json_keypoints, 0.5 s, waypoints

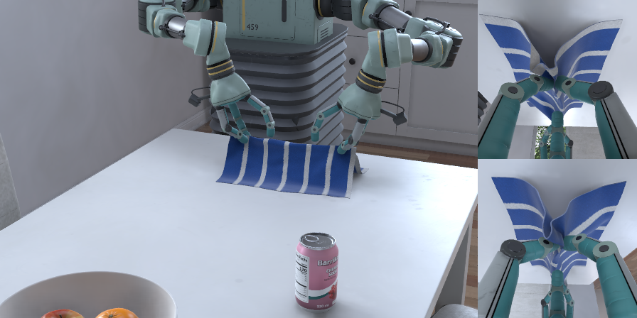R 566 138 81, -3 34 -94, -90 40 17, 34, tips 0 -4 144, 6 9 145, -52 30 146. L 549 358 82, 3 -34 -94, 82 54 -17, 34, tips 0 4 144, 6 -9 146, -52 -30 146. Camera 2134 827 657, -86 -39 -34, -41 91 -1
{"right": {"points": [569.8, 97.0, 193.7, 590.6, 127.7, 76.4, 541.9, 149.1, 85.8], "thumb": [0.0, -4.3, 143.7], "index": [5.9, 9.4, 144.7], "middle": [-51.5, 29.9, 146.5]}, "left": {"points": [545.2, 399.5, 194.3, 570.8, 373.0, 76.9, 526.4, 343.6, 86.3], "thumb": [0.0, 4.5, 144.4], "index": [6.1, -9.0, 146.4], "middle": [-51.7, -29.7, 146.4]}}

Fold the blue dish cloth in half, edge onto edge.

{"right": {"points": [588.0, 75.0, 275.7, 610.5, 107.0, 160.7, 576.9, 125.3, 165.7], "thumb": [0.0, -0.9, 142.0], "index": [-2.1, 0.4, 138.3], "middle": [-51.8, 30.2, 146.5]}, "left": {"points": [589.8, 376.7, 275.8, 612.1, 345.1, 160.5, 578.2, 326.8, 165.5], "thumb": [0.0, 0.3, 142.4], "index": [0.0, 0.7, 140.7], "middle": [-52.0, -30.0, 146.4]}}
